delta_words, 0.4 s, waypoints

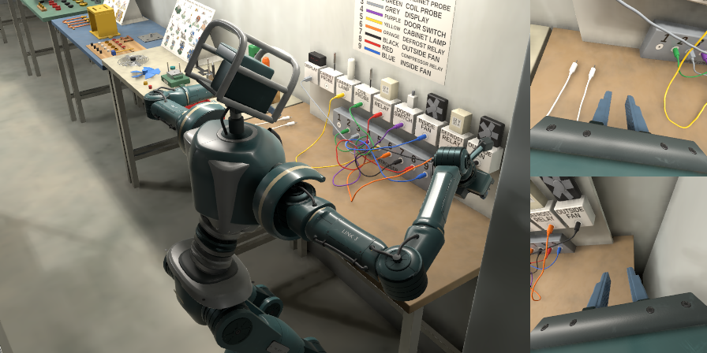R 485 776 1154, 51 71 49, 69 0 -72, 30. L 4 911 1922, 66 71 27, 38 -1 -92, 25. Base. Camera 1021, -2 53 85, 100 4 0

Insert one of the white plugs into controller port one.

R right 0 L left 1 down 44 away 85 cw 2 B500500500
